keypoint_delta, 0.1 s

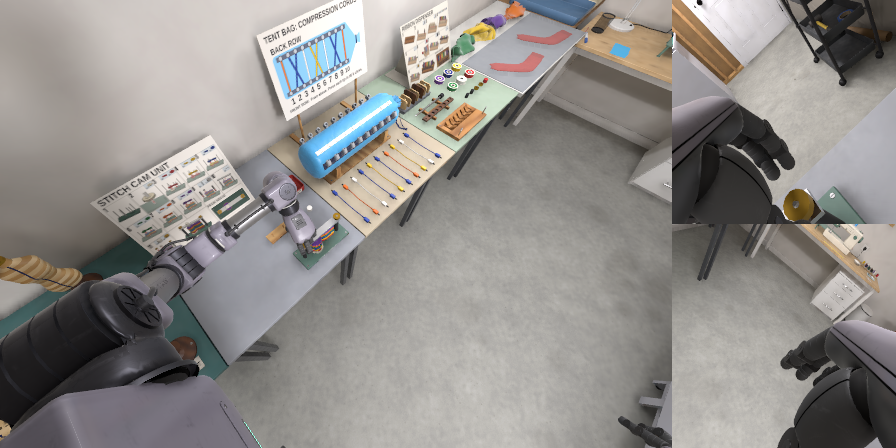R 509 587 -157, 0 100 0, 71 0 71, 96, tips 15 -12 123, 26 105 124, 5 106 125, -16 106 122, -40 102 103. L -120 770 334, -1 100 0, -56 -1 83, 44, tips 15 -17 124, 23 -76 125, 5 -76 126, -11 -40 66, -27 -38 60. Base. Head 45 62. Camera 916, 0 88 47, 100 0 0

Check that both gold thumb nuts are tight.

R500500500 L505489505491500499509500501t499500500i500500500m500500500r500500499l500500499 B500500500 E501499
